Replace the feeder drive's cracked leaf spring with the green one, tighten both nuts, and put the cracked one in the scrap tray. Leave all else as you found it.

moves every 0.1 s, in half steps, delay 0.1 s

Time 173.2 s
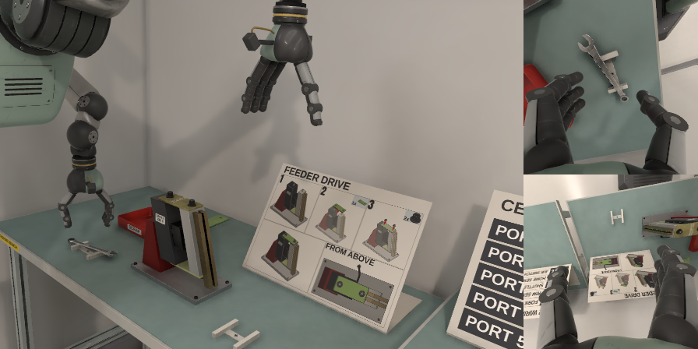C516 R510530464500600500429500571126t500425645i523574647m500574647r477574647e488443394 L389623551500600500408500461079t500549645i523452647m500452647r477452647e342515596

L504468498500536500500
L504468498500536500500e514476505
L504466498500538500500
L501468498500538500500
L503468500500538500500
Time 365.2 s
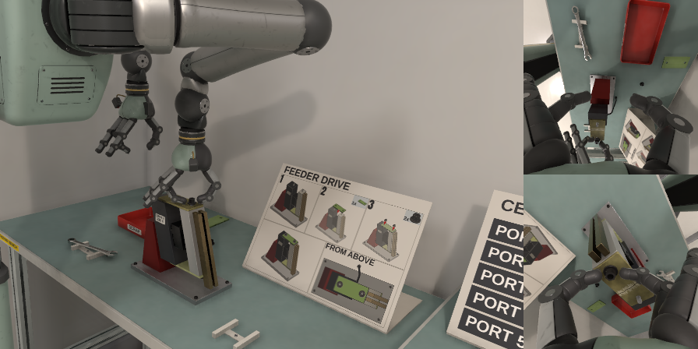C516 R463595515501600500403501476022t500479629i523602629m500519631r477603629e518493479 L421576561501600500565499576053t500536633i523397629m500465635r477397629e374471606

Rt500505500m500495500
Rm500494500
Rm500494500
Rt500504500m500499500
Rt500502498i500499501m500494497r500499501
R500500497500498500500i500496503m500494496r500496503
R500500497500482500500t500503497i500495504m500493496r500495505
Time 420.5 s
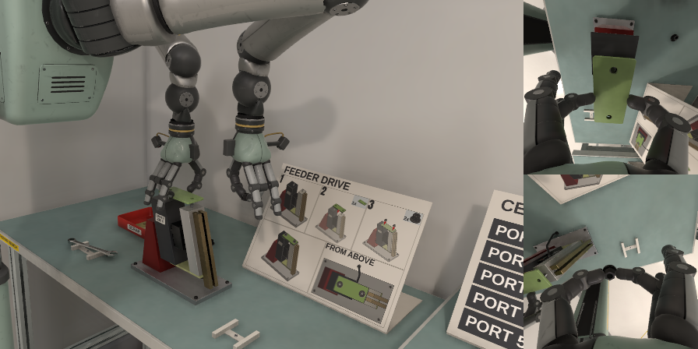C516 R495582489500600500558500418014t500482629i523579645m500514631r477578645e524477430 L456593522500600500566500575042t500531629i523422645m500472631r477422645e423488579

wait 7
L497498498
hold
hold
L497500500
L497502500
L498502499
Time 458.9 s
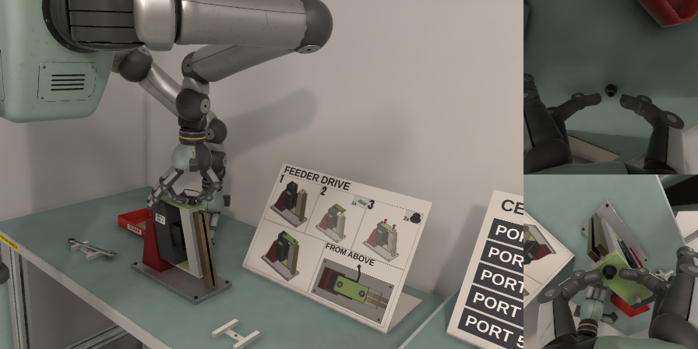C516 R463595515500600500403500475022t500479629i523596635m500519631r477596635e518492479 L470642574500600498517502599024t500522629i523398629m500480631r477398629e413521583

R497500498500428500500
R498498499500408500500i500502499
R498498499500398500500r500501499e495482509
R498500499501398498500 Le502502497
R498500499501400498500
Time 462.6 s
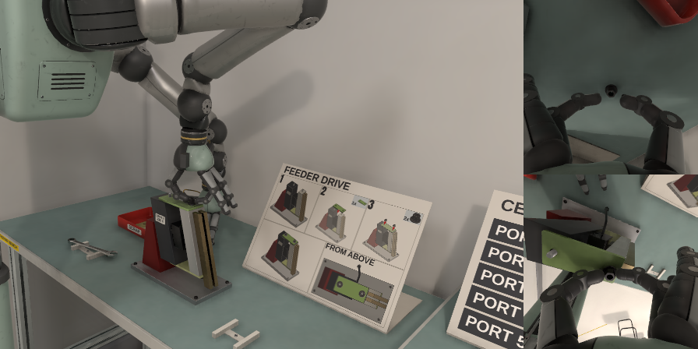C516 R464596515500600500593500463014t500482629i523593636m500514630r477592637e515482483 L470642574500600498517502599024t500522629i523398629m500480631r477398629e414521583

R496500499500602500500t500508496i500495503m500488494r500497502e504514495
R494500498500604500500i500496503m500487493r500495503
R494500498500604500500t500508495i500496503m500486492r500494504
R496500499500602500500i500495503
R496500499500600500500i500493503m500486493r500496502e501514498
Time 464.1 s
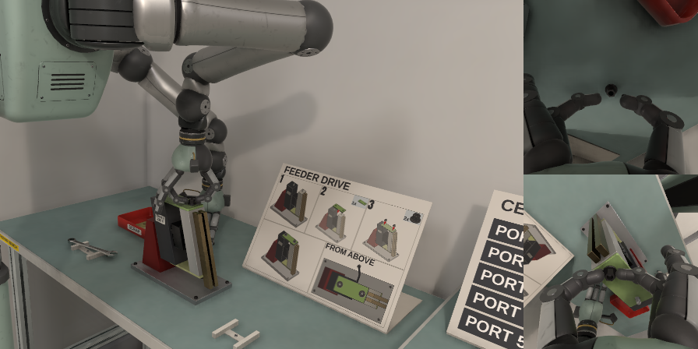C516 R463596515500600500403500475015t500482629i523578645m500514630r477578645e518494478 L470642574500600498517502599024t500522629i523398629m500480631r477398629e413521583

hold
hold
R497498500500500500500
hold
hold
hold
R497498500500500500500
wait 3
Rt500507496m500489494
Rt500502499m500496499
Rt500499500m500501500
hold
Rt500499500
Rt500498500i500504498m500503500r500505498
Rt500497500i500512494m500504500r500515492
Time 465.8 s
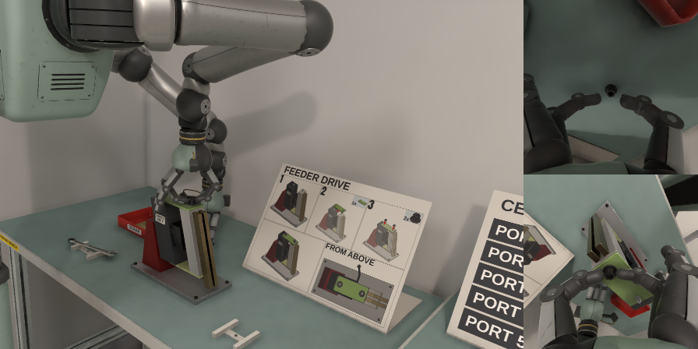C516 R463596515500600500403500476016t500482629i523578645m500515631r477577645e518494478 L470642574500600498517502599024t500522629i523398629m500480631r477398629e413521583

Rt500498500i500518490r500517491
Ri500517490r500516490
Ri500512492r500512491
R498500499500496500500i500508494r500506495
R498500499500476500500
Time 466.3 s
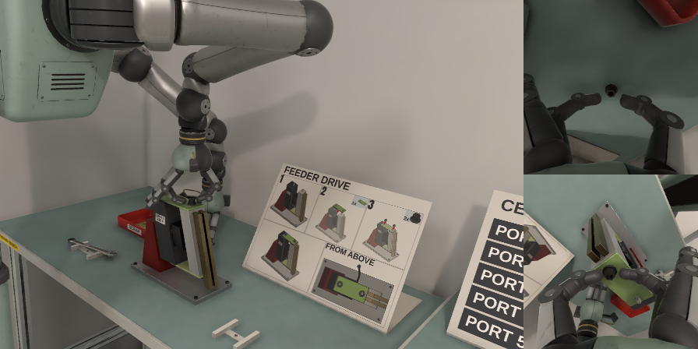C516 R463596515500600500403500476021t500480629i523598633m500519631r477597634e518494478 L470642574500600498517502599024t500522629i523398629m500480631r477398629e413521583

R498500499500452500500i500503497r500504496
R498500499500426500500
R498500499501408498500r500504496
R498498499501398498500i500504497r500504496e495482509
R498498499500398500500r500504496
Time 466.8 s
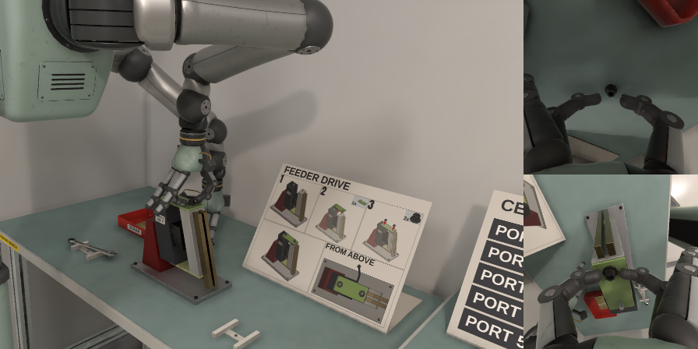C516 R463596515500600500428500430022t500479629i523600632m500519631r477597634e518493479 L470642574500600498517502599024t500522629i523398629m500480631r477398629e413521583

R498498499500398500500i500503497
R497500498500398500500i500501499
R497498498500400500500e495484509
R497498500500398500500 Le501504498
R497500500501400498500r500504497e494484508
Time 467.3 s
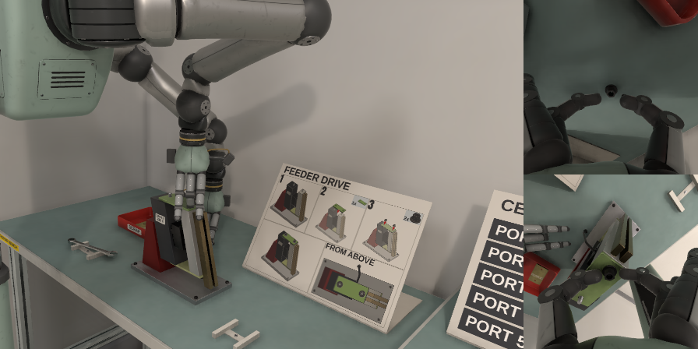C516 R463596515500600500517500401022t500479629i523603629m500519631r477597634e517488481 L470642574500600498517502599024t500522629i523398629m500480631r477398629e414521582

R497500498500398500500
R499496502500396500500
R497500500500396500500r500504496
R497500500500398500500e493482509
R498496499500398500500r500504497
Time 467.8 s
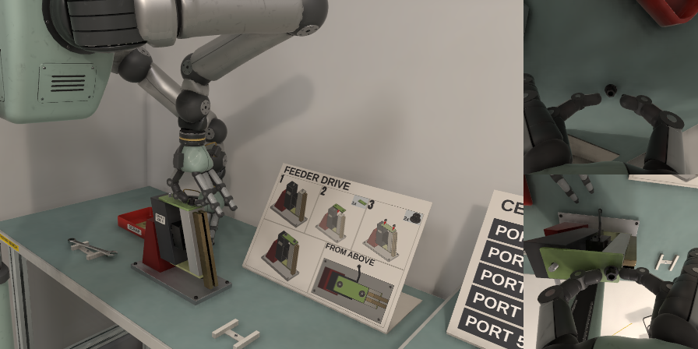C516 R463596515500600500590500456022t500479629i523603629m500519631r477600632e515485483 L470642574500600498517502599024t500522629i523398629m500480631r477398629e413522583

R498496499500398500500
R498498499500402500500
R498498499500418500500r500501499
R498498499500438500500e495486506
R498498499500466500500
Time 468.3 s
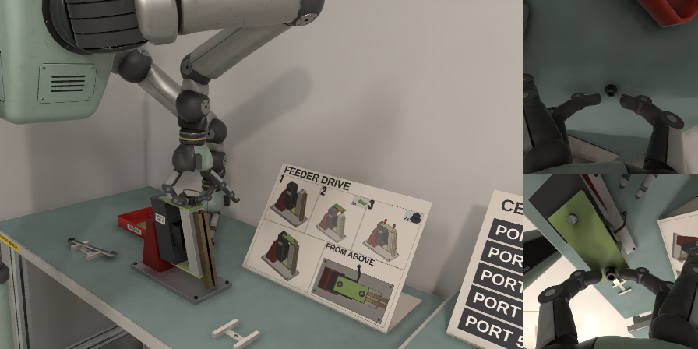C516 R463596515500600500590500543022t500479629i523603629m500519631r477603629e514480484 L470642574500600498517502599024t500522629i523398629m500480631r477398629e413522583

hold
R498500499500498500500
hold
hold
Rt500502500m500498500
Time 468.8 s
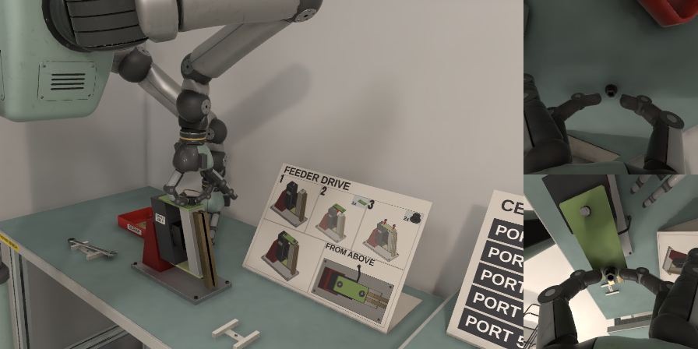C516 R463596516500600500582500557022t500479629i523603629m500519631r477602629e513479485 L470642574500600498517502599024t500522629i523398629m500480631r477398629e413522583

Rt500505500m500495500
hold
Rt500504500m500495500
Rt500503500m500499500
Rt500503498i500498502m500493496r500498501
Rt500507495i500494505m500486492r500494505
Rt500510493m500481489r500494505
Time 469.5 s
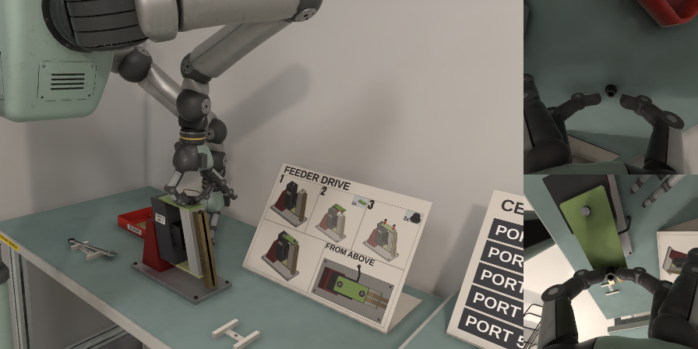C516 R463596516500600500582500557015t500483629i523602629m500515631r477601630e513479485 L470642574500600498517502599024t500522629i523398629m500480631r477398629e413522583

R497500498500504500500t500509494i500494505m500483490r500494505
R497500498500524500500t500510494i500494505r500494505
R497500498500548500500i500494505m500483491r500493505
R497500498500572500500i500493505m500484491r500493504
R497500498500592500500t500509495m500484492r500493504
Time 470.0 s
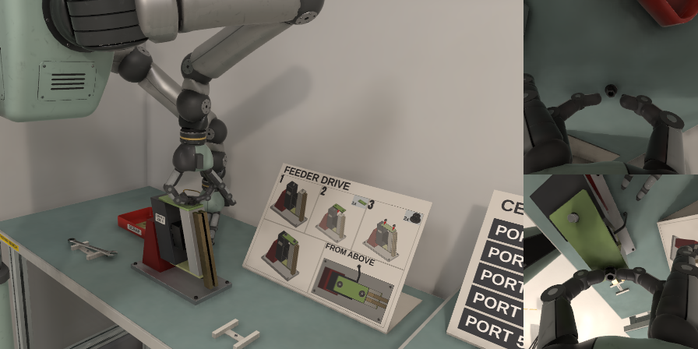C516 R463596516500600500594500535014t500483629i523593637m500515631r477592638e514480484 L470642574500600498517502599024t500522629i523398629m500480631r477398629e413522583

R497500498500602500500m500485492r500493504e506516492
R497500498500604500500i500497502r500493504
R495500496500602500500t500508495i500496502r500493504
R495500496500604500500r500494503
R495500496500604500500m500486493e504516495
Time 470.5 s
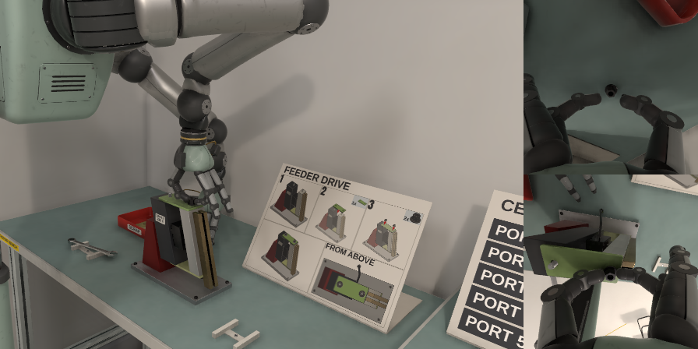C516 R464596515500600500583500445014t500483629i523586641m500515631r477582643e515484482 L470642574500600498517502599024t500522629i523398629m500480631r477398629e413522583

R494500498500602500500i500496502r500497501
R492500497500602500500
R492500497500604500500i500496502
R492500497500602500500e502514497
R494500498500602500500i500497501
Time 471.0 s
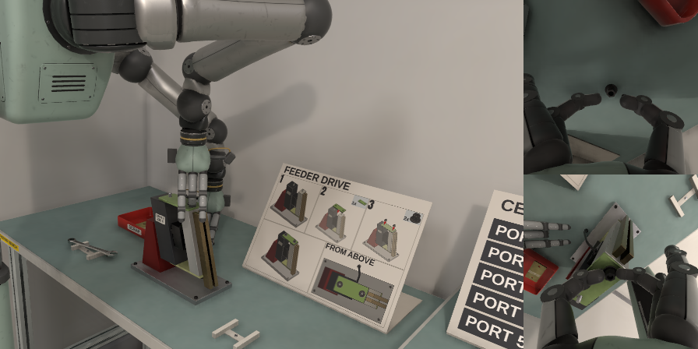C516 R464596515500600500502500400014t500482629i523582644m500515631r477578645e517489480 L470642574500600498517502599024t500522629i523398629m500480631r477398629e413522583

R493500499500602500500
R494500501500604500500i500497501m500487493
R494500501500604500500e502514497
R494500501500598500500
R496500502500582500500
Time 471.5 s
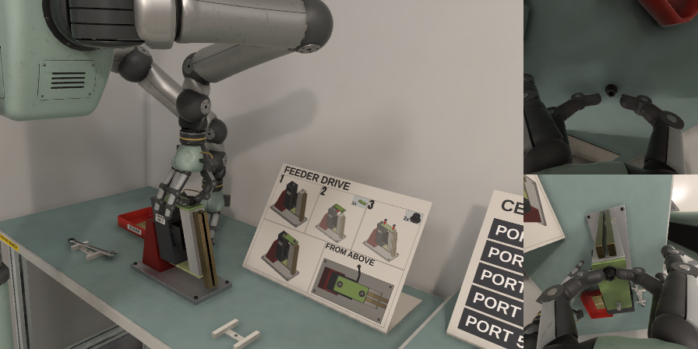C516 R463596515500600500420500440014t500482629i523578645m500514631r477578645e518492479 L470642574500600498517502599024t500522629i523398629m500480631r477398629e413521582

R496500502500564500500m500488494
R496500502500536500500
hold
hold
hold
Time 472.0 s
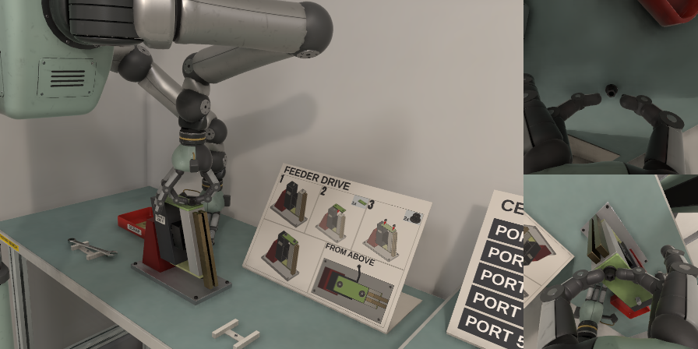C516 R463596515500600499403500475014t500482629i523578645m500514631r477578645e518495478 L470642574500600498517502599024t500522629i523398629m500480631r477398629e413521582

hold
R497498500500500500500
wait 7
Rt500506497m500491496
Rt500502499m500497499
Rt500499500m500501500
hold
Rt500498500m500502500
Rt500497500i500506497m500503500r500506497
Ri500515492m500504500r500515492
Ri500517490r500517491
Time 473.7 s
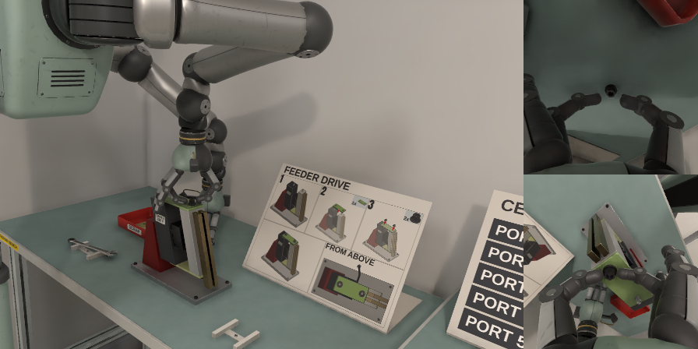C516 R463596515500600499403500475018t500480629i523580644m500517631r477580644e518494478 L470642574500600498517502599024t500522629i523398629m500480631r477398629e413521582

Ri500516490r500516490
Ri500511491r500511491
R498500499500494500500i500508494r500507494
R498500499501474498500
R498500499501450498500i500504496
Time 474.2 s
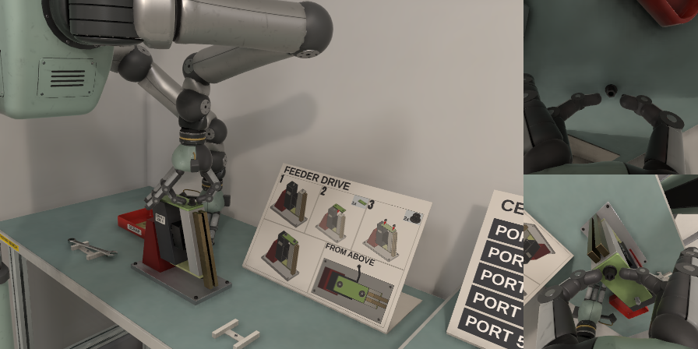C516 R463596515500600499404500471022t500479629i523599632m500519631r477598633e518495478 L470642574500600498517502599024t500522629i523398629m500480631r477398629e413521582

R498500499500424500500i500503497r500504496
R498498499500408500500
R498498499500400500500i500504496e498482506
R497498500500398500500i500504496
R497498500500398500500
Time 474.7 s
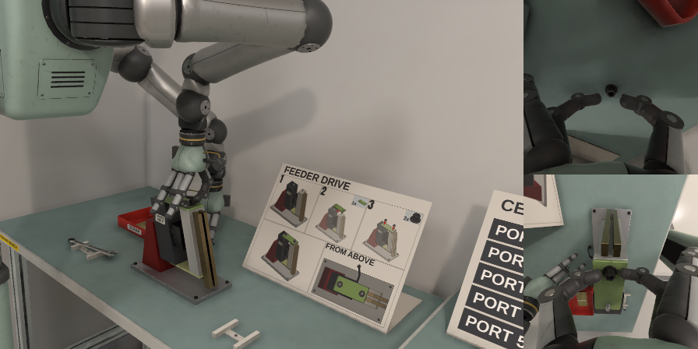C516 R463596515500600500453500412023t500479629i523600632m500519631r477598633e517492479 L470642574500600498517502599024t500522629i523398629m500480631r477398629e413521582

R497498500500400500500r500504496
R498498499500398500500e496482505
R498498499500400500500 Le503500492
R498498499500398500500r500507494
R498498499500398500500
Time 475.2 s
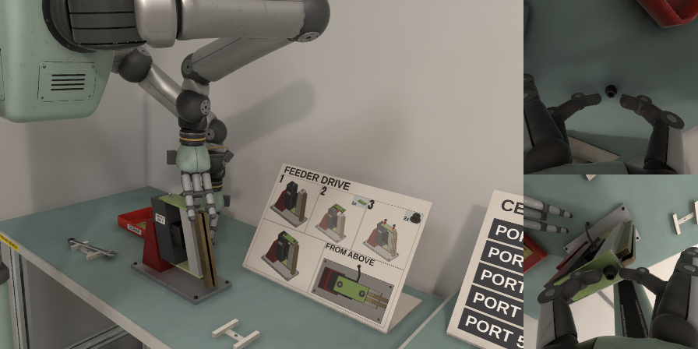C516 R463595515500600500545500411023t500479629i523600632m500519631r477598633e516487481 L470642574500600498517502599024t500522629i523398629m500480631r477398629e413522583

R498502496500398500500r500504496
R500498500500398500500
R498498499500398500500
R498498499500400500500r500503497e495482506
R497498500500398500500r500504496
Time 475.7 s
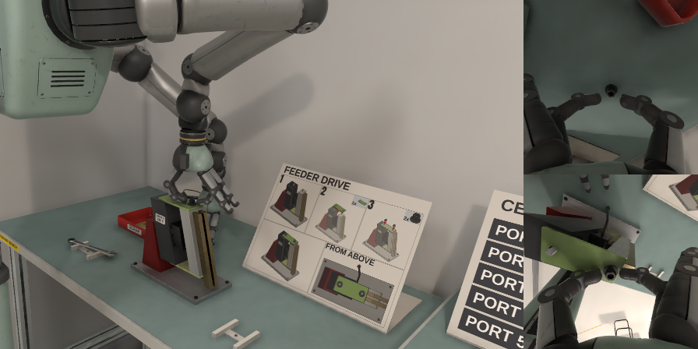C516 R463596515500600500599500486023t500479629i523600632m500519631r477599633e515484483 L470642574500600498517502599024t500522629i523398629m500480631r477398629e414521582

R497498500500404500500r500504496
R498498499500418500500r500504496
R498498499500442500500r500504496
R498500499500468500500r500504496
hold
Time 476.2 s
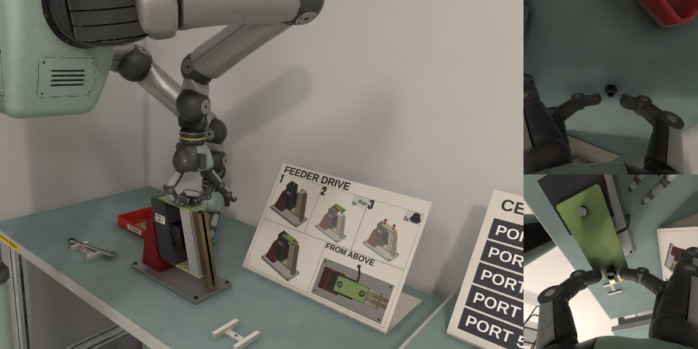C516 R463596515500600500583500555023t500479629i523600632m500519631r477599633e514480485 L470642574500600498517502599024t500522629i523398629m500480631r477398629e414521582

hold
Rt500501500i500503497m500499500
Rt500504500m500496500r500504496
Rt500505500m500495500
Rt500505500i500503497m500495500
Rt500504500m500499500
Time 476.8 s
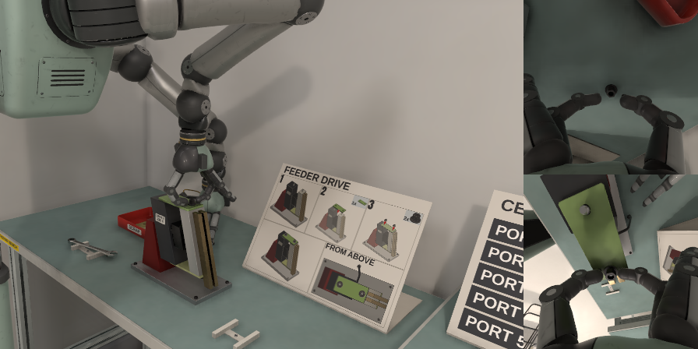C516 R463596515500600500582500557018t500481629i523599632m500517631r477598633e514480485 L470642574500600498517502599024t500522629i523398629m500480631r477398629e414521582

Rt500499499m500499499
Rt500501498i500502498m500494497r500503497
R498500499500514500500i500501499r500502498
R497498500500538500500t500502499r500501499
R497498500500564500500t500503499i500501499m500494498e504506495
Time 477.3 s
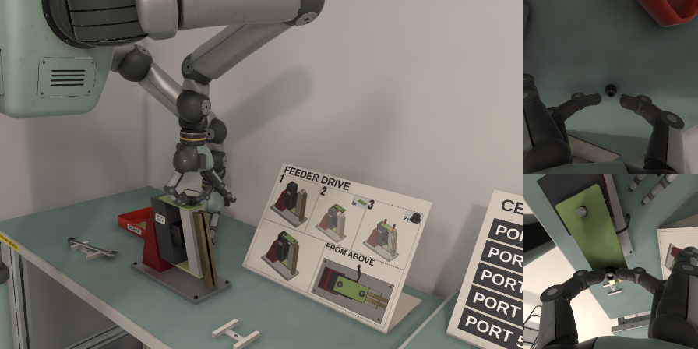C516 R464596515500600500587500550015t500482629i523598634m500515630r477597634e514480485 L470642574500600498517502599024t500522629i523398629m500480631r477398629e414521582

R497498498500586500500i500501499m500493497r500501499
R497498498500596500500t500504498i500500499m500492497r500501499
R497500498500600500500t500505497i500500499m500491496r500501500
R497500498500602500500i500500499m500490495r500501500e505516494
R495500496500604500500t500506497i500501499m500489495
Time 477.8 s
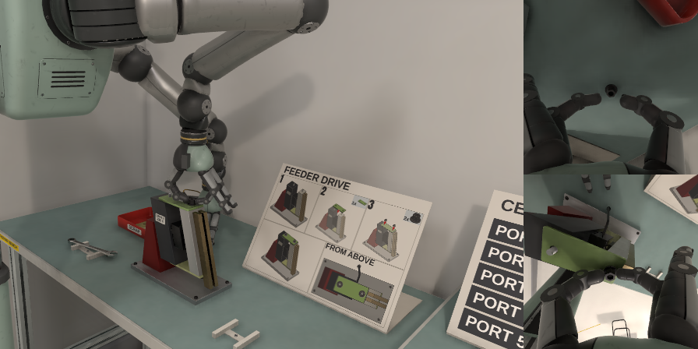C516 R464596515500600500595500469014t500483629i523593637m500515631r477595636e515484483 L470642574500600498517502599024t500522629i523398629m500480631r477398629e413521582

R494500498500602500500i500501499r500499501
R494500498500600500500t500507496m500488494r500497502
R496500499500602500500i500501499m500487493r500497502
R496500499500602500500t500508496i500501499m500486493r500497502e502514497
R496500499500604500500t500508495i500501499m500485492r500496503
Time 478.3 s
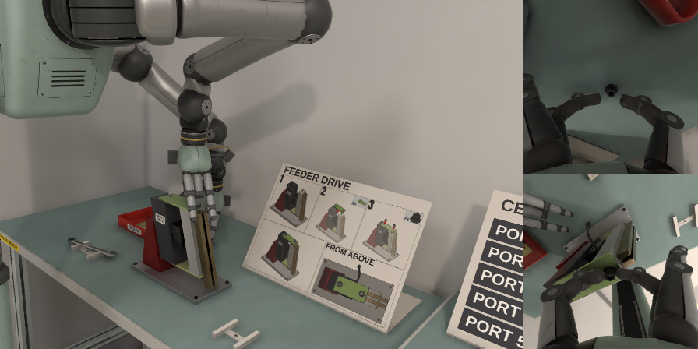C516 R464596515500600500529500404014t500483629i523589640m500515631r477592638e517488480 L470642574500600498517502599024t500522629i523398629m500480631r477398629e414521582

R494502501500602500500i500502499r500495503
R494500501500602500500i500502498m500486492
R494500501500600500500m500486493r500498501e500514500
R494500501500600500500i500502499r500496502
R494500501500602500500t500508496r500495502
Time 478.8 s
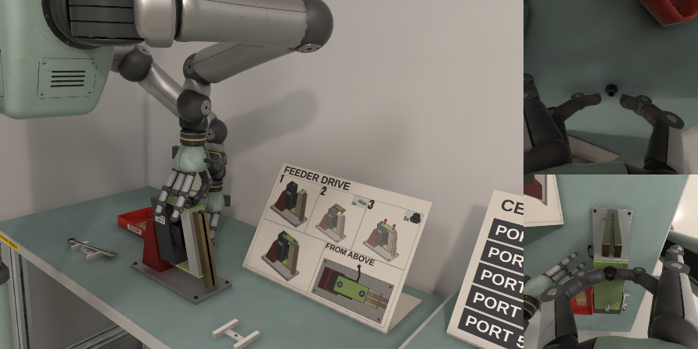C516 R463596515500600500438500421014t500483629i523586642m500515630r477587641e518492479 L470642573500600498517502599024t500522629i523398629m500480631r477398629e414521582

R496500502500590500500
R496500502500574500500r500495502
R496500502500546500500r500495502
hold
hold
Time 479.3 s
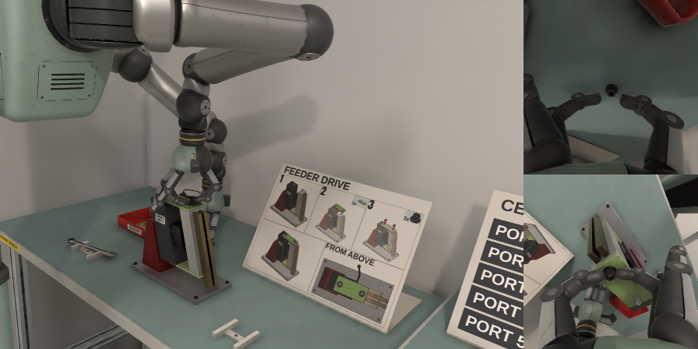C516 R463596515500600500403500475014t500482629i523588641m500514631r477579644e518496478 L470642574500600498517502599024t500522629i523398629m500480631r477398629e413521583

R497500500500500500500
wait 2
Rt500506497i500501499m500491496
Rt500502499i500501500m500497499
Rt500499500m500501500
Ri500501499
Rt500498500m500502500
R497500500i500499501
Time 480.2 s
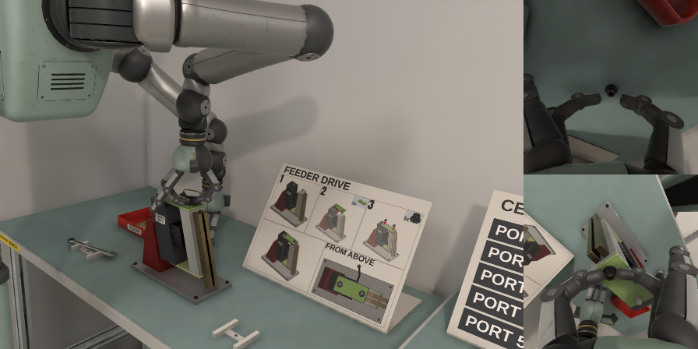C516 R463596515500600500403500475015t500482629i523587641m500515631r477578645e518496477 L470642574500600498517502599024t500522629i523398629m500480631r477398629e413521583

Rt500497500m500504500r500502499
Ri500508495r500512494
Rr500514492
Ri500512490r500517490
R498498499500494500500r500514490
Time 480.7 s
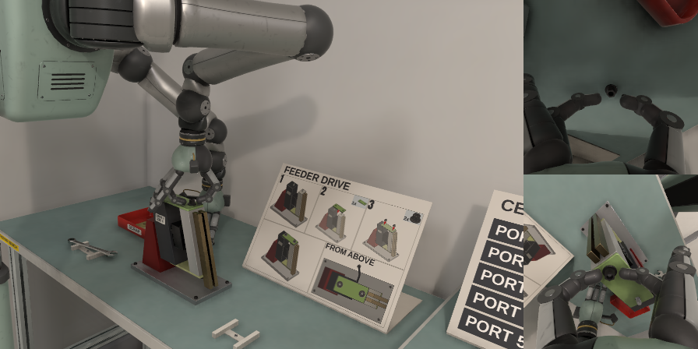C516 R463596515500600500403500475022t500479629i523592638m500519631r477589639e518496478 L470642574500600498517502599024t500522629i523398629m500480631r477398629e413521583

R498498499500474500500r500511492e496472512
R498500499500450500500i500506495
R497498500501426498500i500506495e494476511
R498498499500408500500t500501500i500506495r500501499
R498498499500400500500
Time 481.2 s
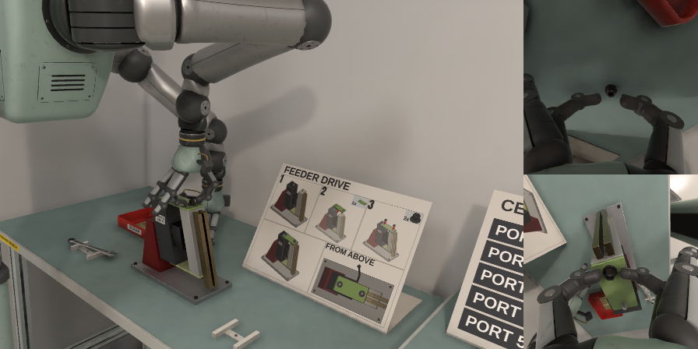C516 R463596515500600500423500436023t500479629i523598633m500519631r477602630e517491480 L470642574500600498517502599024t500522629i523398629m500480631r477398629e413522583

R498498499500398500500i500504496e500498500
R497500498500398500500i500502498
R498500499500398500500
R498500499500398500500i500503497
R498498499500400500500e495484506
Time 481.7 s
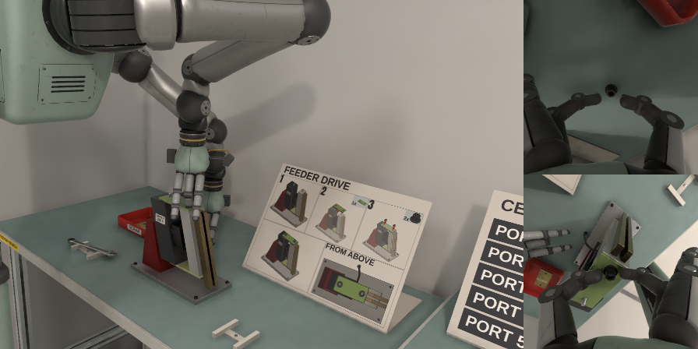C516 R463596515500600500509500400022t500480629i523600631m500519631r477602630e517489481 L470642574500600498517502599024t500522629i523398629m500480631r477398629e413522583

R498498499500398500500
R498498499500398500500
R498498499500400500500e495484506
R497498500502398501500
R497498500502398501500
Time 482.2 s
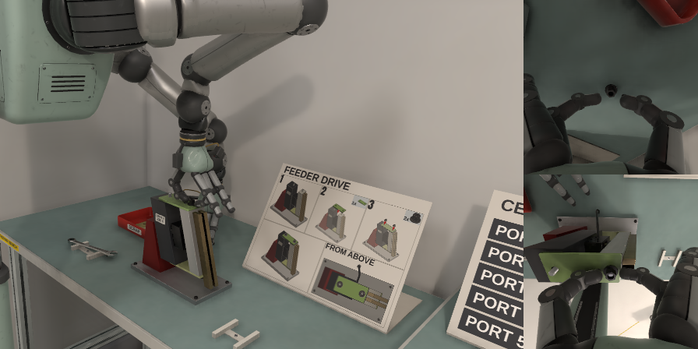C516 R463596515500600500586500449022t500480629i523600631m500519631r477602629e515484483 L470642574500600498517502599024t500522629i523398629m500480631r477398629e413522583

R498498499500398500500e494482508
R501498498501398498500
R498498499501402498500
R497500498500418500500
R497498500500440500500
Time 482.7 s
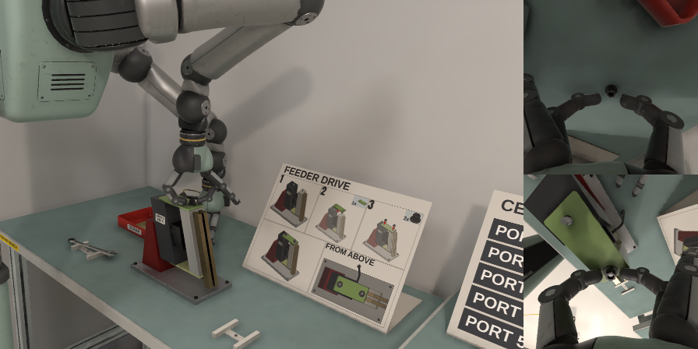C516 R463596515500600500592500539022t500480629i523600631m500519631r477602629e514480484 L470642574500600498517502599024t500522629i523398629m500480631r477398629e413522583

R498498499500468500500
hold
hold
Ri500502498m500499500
Rt500504500m500496500
Rt500505500m500495500
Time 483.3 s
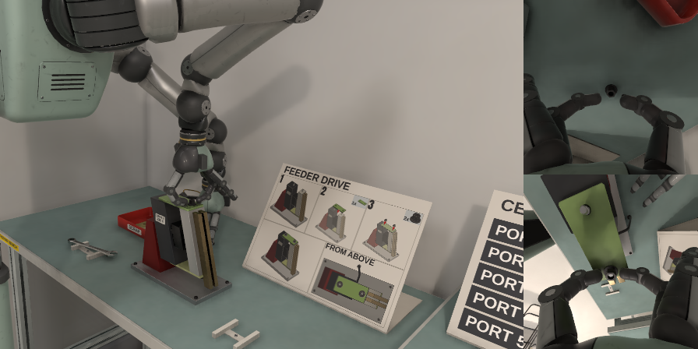C516 R463596515500600500582500557022t500480629i523600631m500519631r477602629e513479485 L470642574500600498517502599024t500522629i523398629m500480631r477398629e413522583

Rm500495500
Rt500504500m500499500
Rt500499500m500498499
Rt500501498i500502499m500494497r500498502
R498500499500514500500i500500499r500496503
R497500500500538500500t500502498i500499500r500495504e500502500
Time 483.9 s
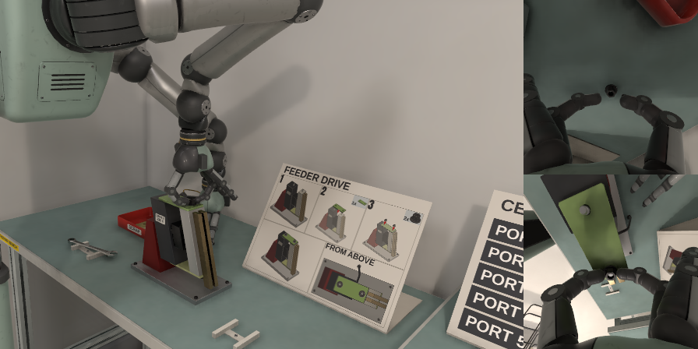C516 R463596515500600500583500556015t500483629i523600632m500515630r477602630e513479485 L470642574500600498517502599024t500522629i523398629m500480631r477398629e413522583

R496498499500564500500t500503499i500497503m500494498r500496504
R497498498500586500500i500497503m500494498r500496503
R498500496500596500500t500504498i500496504m500493497r500495504
R496500495500602500500t500504498i500496503m500491496
R496500495500602500500t500505497m500490495r500495503e506516495
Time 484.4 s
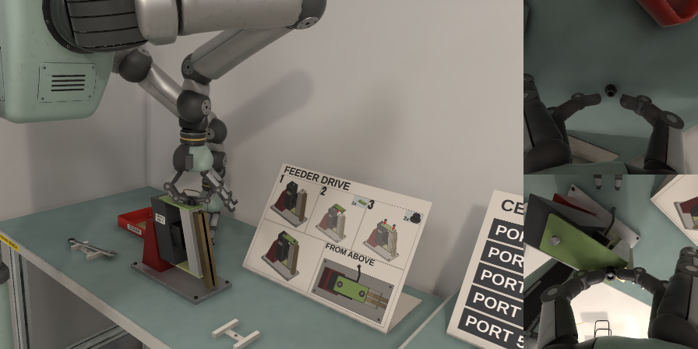C516 R464596515500600500599500487015t500483629i523596635m500515631r477594636e514482483 L470642574500600498517502599024t500522629i523398629m500480631r477398629e413522583

R495500496500602500500t500506497
R495500496500602500500t500507496i500497502m500489494r500496503
R495500496500600500500i500495503m500488494r500495503
R495500496500602500500t500508496i500494504m500487494r500494503e504516495
R494502498500602500500t500509495i500494504m500486493r500496502 Le500506503
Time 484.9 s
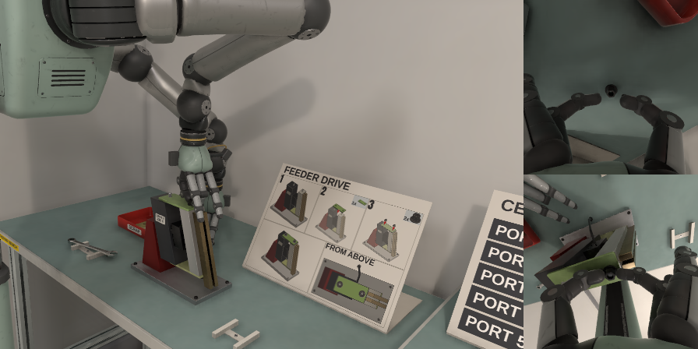C516 R464596515500600500546500411014t500483629i523591638m500515631r477588640e516486481 L470642574500600498517502599024t500522629i523398629m500480631r477398629e414521582

R494502498500602500500i500493504r500495503e502516497
R496502499500602500500r500495503 Le500506503
R496502499500600500500i500496502r500494503
R496502499500600500500t500509495i500495502m500487494e502516494
R497502500500602500500i500495502r500497501 Le504500498
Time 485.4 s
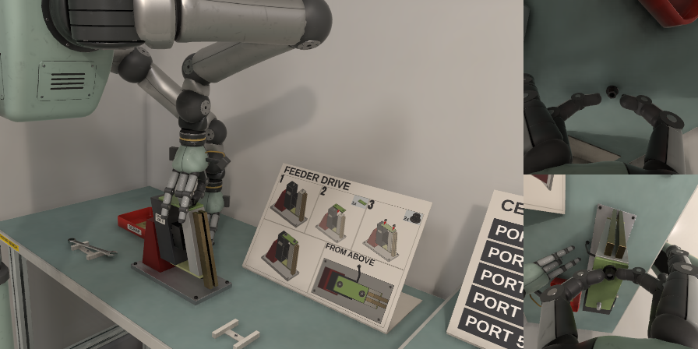C516 R463596515500600500454500411014t500482629i523583643m500514630r477580644e517491479 L470642574500600498517502599024t500522629i523398629m500480631r477398629e413522582

R497502500500602500500e502514497
R497500500500590500500
R497502500500570500500
R498502499500544500500
R498500499500518500500
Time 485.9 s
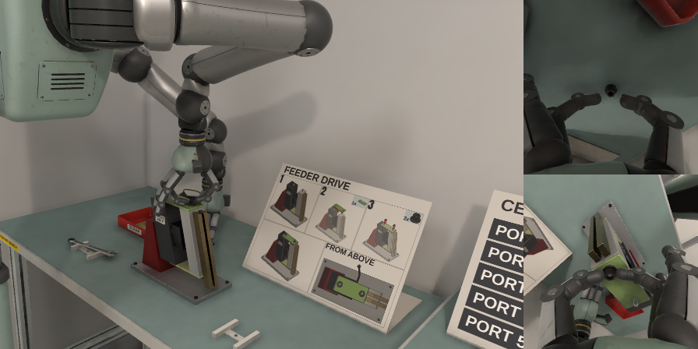C516 R463596515500600500404500471014t500482629i523579644m500515630r477578645e518494479 L470642574500600498517502599024t500522629i523398629m500480631r477398629e413522583

hold
hold
hold
R498498499500500500500
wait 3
Rt500508496i500499501m500490495
Rt500503498m500496498
Rt500499500i500500499m500500501
Ri500500499m500501500
Rt500498500
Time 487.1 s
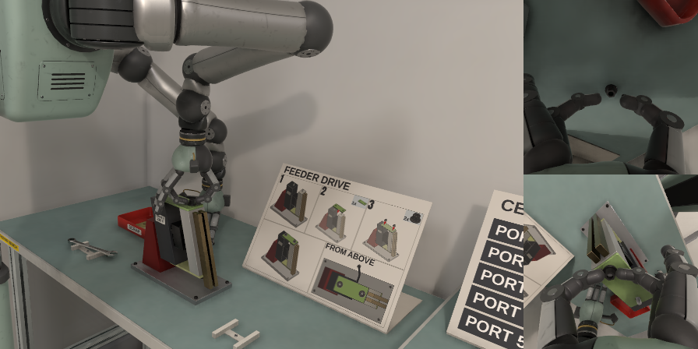C516 R463596515500600500403500475015t500482629i523578645m500515631r477578645e518494478 L470642574500600498517502599024t500522629i523398629m500480631r477398629e413522583

Ri500501500m500502500
Rt500497500i500507497m500504500r500507497
Ri500514493r500515491
Ri500518490r500516490
Ri500515490r500516490
R497500500500498500500i500511492r500512492
R497500500500478500500i500506495r500508494
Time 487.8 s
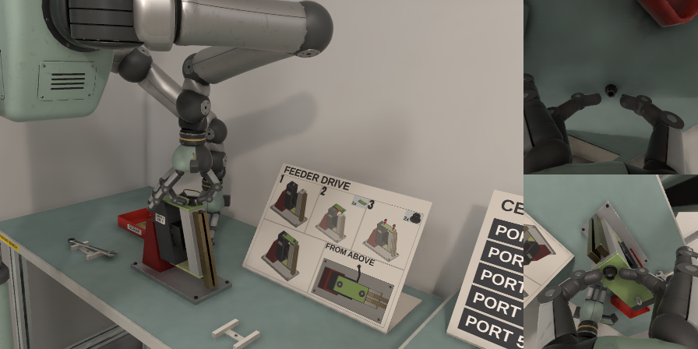C516 R463596515500600500403500475022t500479629i523596635m500519631r477594635e518494478 L470642574500600498517502599024t500522629i523398629m500480631r477398629e413522583

R498502499500454500500i500504496
R497500498500428500500
R497498498500410500500i500503497r500502498
R497498498501400498500i500502498e497482508
R497500498501398498500t500501500
